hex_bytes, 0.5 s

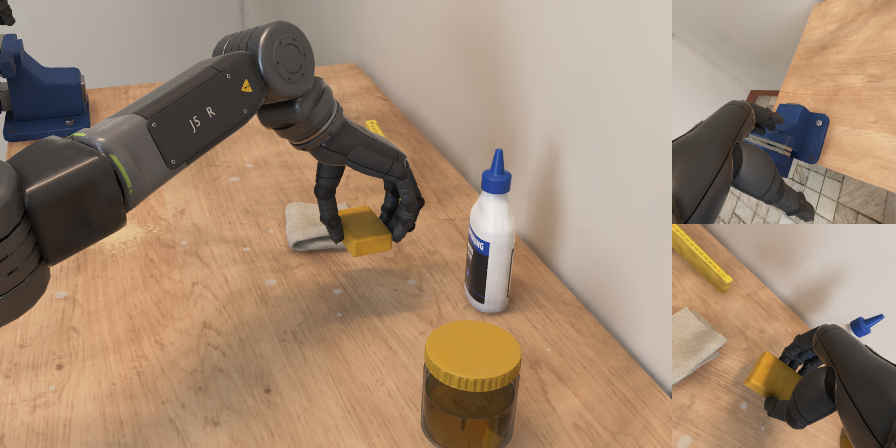R 24 438 776, 0 100 0, 92 0 38, 39, tips 16 20 124, 20 74 125, 4 73 125, -13 73 121, -28 69 109. L -500 325 1136, 0 100 0, -49 0 -87, 96, tips 15 12 123, 21 -106 124, 4 -106 125, -13 -107 122, -28 -104 102. Camera 1397, 0 49 87, 100 1 0

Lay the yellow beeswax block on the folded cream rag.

CC77B68248037F4AB8BE67EE8077FE8008008008008008008008008008008008008057FA801800800800000800800800800800800800800800800800800800800800
